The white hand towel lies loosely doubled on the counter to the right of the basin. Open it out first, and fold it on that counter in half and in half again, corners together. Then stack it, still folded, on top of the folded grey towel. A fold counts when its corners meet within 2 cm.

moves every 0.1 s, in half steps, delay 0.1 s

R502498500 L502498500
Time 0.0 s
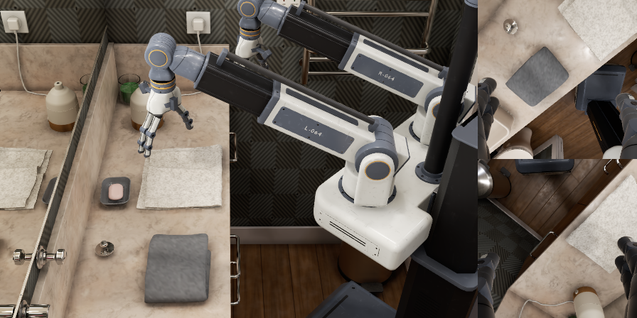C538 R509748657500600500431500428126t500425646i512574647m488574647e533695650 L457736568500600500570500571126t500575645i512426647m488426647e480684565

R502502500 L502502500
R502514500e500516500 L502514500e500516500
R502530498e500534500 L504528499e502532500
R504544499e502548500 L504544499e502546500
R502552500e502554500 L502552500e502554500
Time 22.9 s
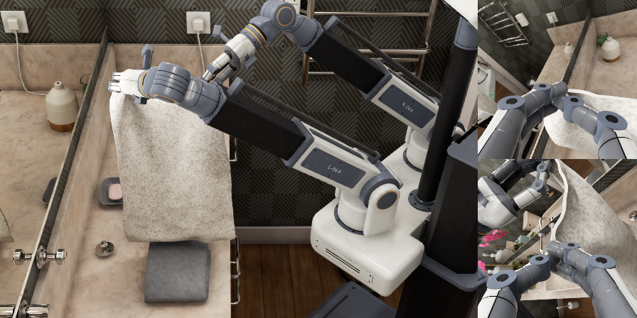C538 R480688555429547448504576564000t500495644i512496645m488505647e543676591 L436688553448547571584544532000t500503644i512503644m488495647e487675516

R497540526500500498500 L497536524498500500500
R494566540503500496500 L494558540496500497500
R492578547503500496500 L491570551495500497500
R493584562503502495500 L493578564493500496500
R497582573506504493500 L494576574492498498500
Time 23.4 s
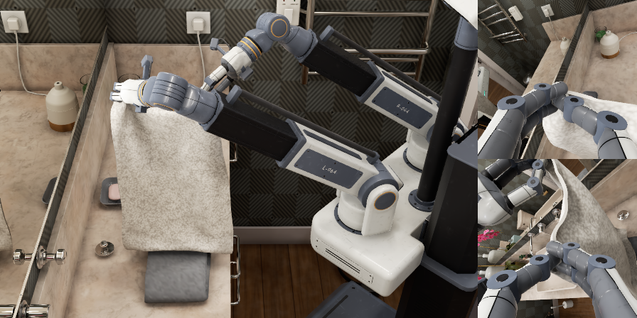C538 R478705565430550449506575566000t500495644i512496645m488505647e542689599 L434704564449550570585543531000t500503644i512503644m488495647e485687526

R499576582506506491500 L498572585490498500500
R500568586508508489500 L501568590488498499500
R500566588509510486500 L501566592488496498500
R502566588511512486500 L501568590487496495500
R502568588512512484500 L501568590487498495500
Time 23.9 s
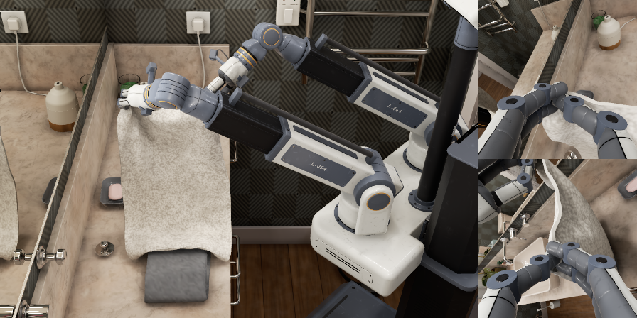C538 R477723585432559457517570569000t500495644i512496645m488505647e541699611 L433721584448557564585545529000t500503644i512503644m488495647e486698544

R502566586512512484500 L501568590487498495500
R502568586512512482500 L501568590487498495500
R502566586512512482500 L501568590489498496500
R502568586512512482500 L501568590489498496500
R500568586514512484500 L503568591487498495500
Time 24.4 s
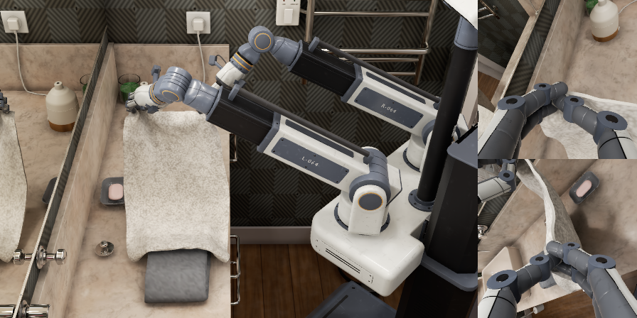C538 R478743610439574472535558573000t500495644i512496645m488505647e538709625 L433742610450567555586544525000t500503644i512503644m488495647e486711571

R502568586514514482500 L503570591487498495500
R502568586514514482500t500528481 L502570588489498496500
R501570582512512482500 L500572586491500494500
R501574580512510480500 L501574582493500492500
R500576576514508481500 L501578580496502491500
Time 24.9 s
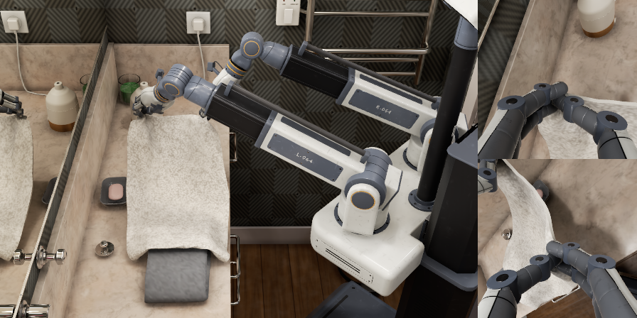C538 R478763632449585486551543574000t500495644i512496645m488505647e532719636 L433762632453574548588541522000t500503644i512503644m488495647e484724594

R501578574517508479500 L502582576498506491500
R501580572515508477500 L501582574500506490500
R501582572515508477500 L501584572502506488500
R501582572515508479500 L501584574502506488500
R501582572517508479500 L501584574502508490500
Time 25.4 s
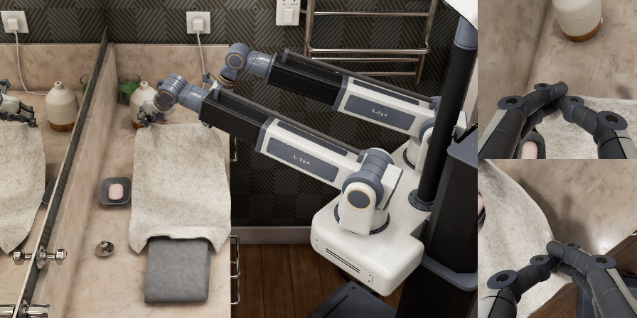C538 R478785651466594501563522575000t500496644i512496645m488505647e523733645 L434784652463579550593533517000t500503644i512503644m488495647e478740609

R501580572517508479500 L501582574502506490500
R500580569515508479500 L501580572502506490500
R499570563514508481500 L501570564502506492500
R501558553516508483500 L503560556501506494500
R501546543517506485500 L503548546503504496500
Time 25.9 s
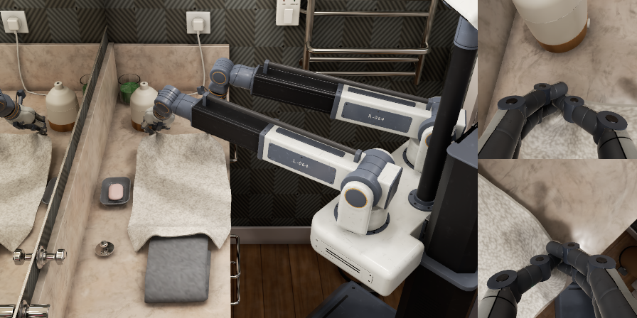C538 R478805669484598515570500571000t500496644i512496645m488505647e512748653 L434805669472580552596525512000t500503644i512503644m488495647e472755624

R502540539519506488500 L502540541505504497500
R500536539519508490500 L502536541504504499500
R500536537521508490500 L502534541504504499500
R501532535519506490500 L502530537504504501500
R502526529516506493500 L502524529
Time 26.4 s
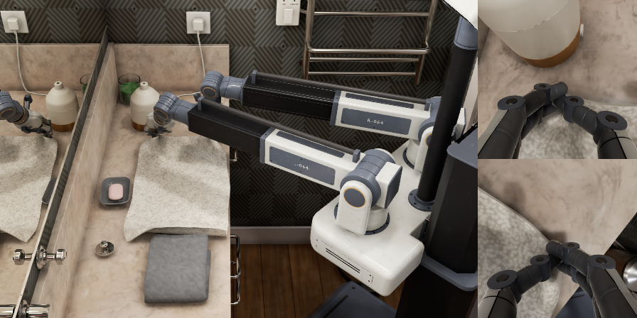C538 R478815679496595531573482566000t500496644i512496645m488505647e505758654 L434815680475579556597523510000t500503644i512503644m488495647e469765631

R503512517509504496500 L503512517502502500500
hold
L500498498
hold
R502498500
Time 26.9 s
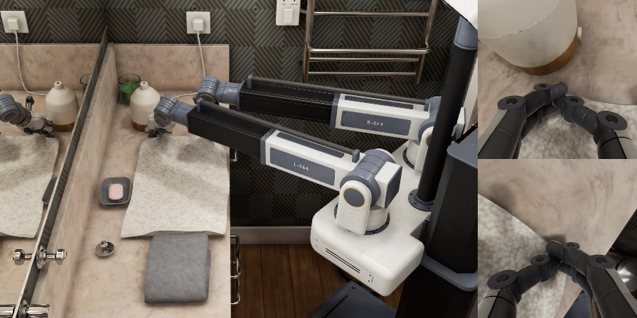C538 R478817682498594535574478564000t500496644i512496644m488505647e504760654 L434817682476579557597523509000t500503644i512503644m488495647e469767633

hold
L502496498
hold
L500496498
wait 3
Rt500524484i500485490m500477486 Lt500478485i500515490m500522488
Rt500507494i500502497m500493494 Lt500494495i500499498m500506495
Rt500487501i500516501m500511499 Lt500514501i500480502m500488499
Rt500479502i500521502m500518500 Lt500521502i500475502m500482500
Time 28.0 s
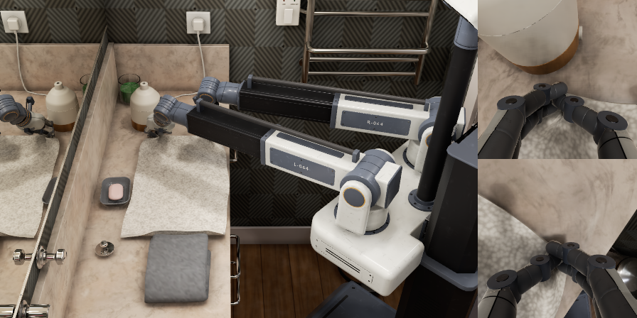C538 R478817682498594535574478564000t500496643i512499644m488506647e504760654 L433817682476579557597523509000t500504643i512500644m488494646e469767633

Rt500476503i500520503m500520500 Lt500524503m500480501
Ri500517502m500514500 Li500486501
Rt500495500m500505500 Lt500505500m500495500
Ri500506500
Rt500502500m500499500 Lt500498500m500502500
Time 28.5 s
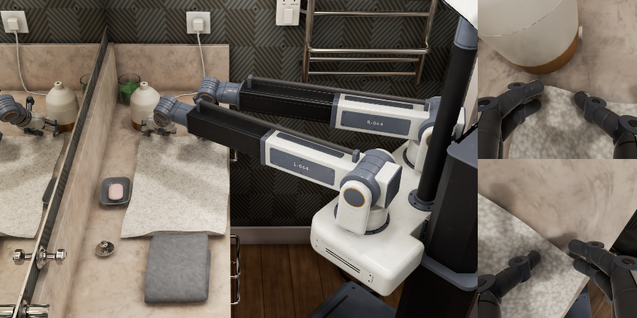C538 R478817682498594535574478564033t500473645i512522647m488525646e504760654 L433817682476579557597523509034t500527645i512476647m488475647e469767633

Rm500499500
Rm500499500 Lm500501500
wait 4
R500496498
hold
hold
hold
R504478499500494500500t500503500i500498500m500498500 L502478498500494500500
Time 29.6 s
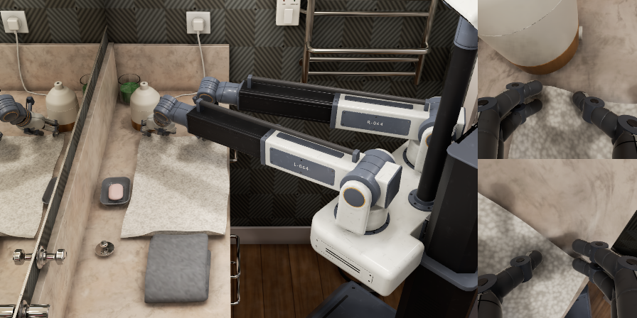C538 R478817681498594535574478564032t500475645i512524647m488524647e503760654 L433817682476579557597523509032t500525645i512476647m488476647e469767633

R509462498498488500500t500509497i500494498m500493498 L503462496500488498500
R515464497496476499500t500504499i500497499m500497499 L505464497500478498500
R519480498494468499500t500509497i500492498m500493498 L503480496500468498500
R521488498494462499500t500496501i500502501m500502501 L501490496500462498500
R519490496494462499500 L501492494500462498500
